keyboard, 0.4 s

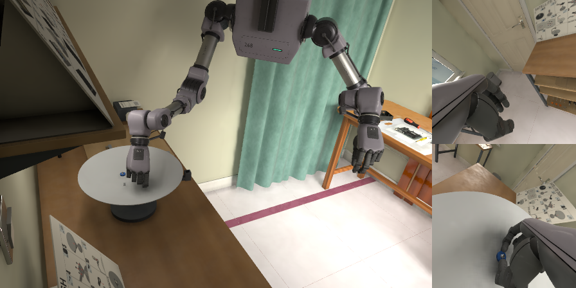R -200 722 927, -11 99 7, 21 9 -97, 5, tips 16 31 108, 22 59 110, 5 44 67, -12 41 60, -27 39 54. L 505 550 875, 0 100 0, 13 0 99, 23, tips 15 -28 124, 22 -66 125, 5 -66 125, -11 -40 66, -27 -38 60. Base. Camera 857, 4 50 86, 100 -9 0

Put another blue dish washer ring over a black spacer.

R> thumb -1 -4 1 index 0 4 2
